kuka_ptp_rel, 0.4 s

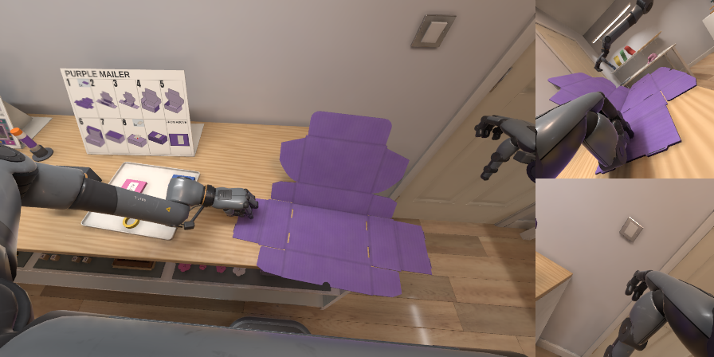R joints -12 74 6 107 57 -35 25, 573 -510 1056, 32 4 -95, 95 -8 32, 96, tips 19 -30 114, 27 81 105, 6 85 111, -16 79 106. L joints 61 59 -115 95 34 34 20, 454 83 836, 6 -48 -88, -11 87 -48, 0, tips 23 -44 81, 23 -43 122, 6 -44 75, -13 -40 67. Torso joints 739. Base. Camera 122 5 1485, 59 5 -81, 8 -100 0

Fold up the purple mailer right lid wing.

R: PTP_REL {A1 10.99, A2 -14.55, A3 -0.85, A4 -3.70, A5 1.15, A6 -20.67, A7 -20.67}
R: GRIP(95.5)
L: PTP_REL {A1 0.13, A2 0.20, A3 -0.03, A4 0.22, A5 -0.06, A6 -0.01, A7 0.09}
L: SET_index({index_x 0.0, index_y -1.1, index_z 0.3})
SET_torso({t1 -1.4})
